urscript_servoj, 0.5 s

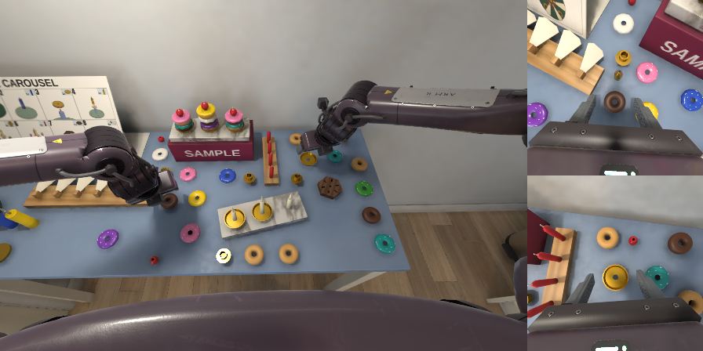R joints 95 39 -118 91 -46 -13 -52, 605 -177 65, 41 9 -91, 21 -98 0, 75. L joints 103 59 -126 121 -60 -32 -10, 456 276 69, 39 15 -91, 38 -93 0, 68. Torso joints 751. Base. Head -2 56. Camera 127 -2 630, 55 -2 -83, -4 -100 0
servoj([1.6632, 0.6782, -2.0619, 1.5909, -0.7945, -0.2185, -0.9038]) # right
rq_move(81) # right
servoj([1.7892, 1.0219, -2.1992, 2.1171, -1.0521, -0.5524, -0.1763]) # left
rq_move(97) # left
set_torso([0.751])
set_base([0.000, 0.000, 0.0000])
set_head([-0.0364, 0.9785])

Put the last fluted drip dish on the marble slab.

servoj([1.6059, 0.6532, -2.0835, 1.5531, -0.7340, -0.2415, -0.9200]) # right
servoj([1.7854, 1.0205, -2.2009, 2.1144, -1.0470, -0.5550, -0.1788]) # left
set_torso([0.753])
set_base([0.000, 0.000, 0.0001])
